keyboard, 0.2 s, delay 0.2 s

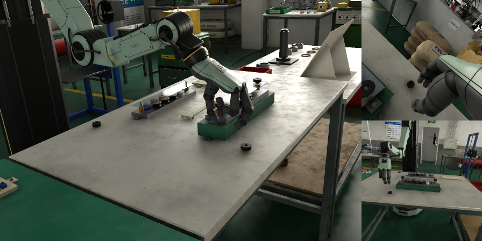R 97 347 861, -1 100 1, 91 1 -40, 44, tips 19 25 148, 31 88 150, 8 87 150, -13 49 80. Base. Camera 435, -2 37 93, 100 6 0

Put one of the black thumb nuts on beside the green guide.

> d11 f18 s6
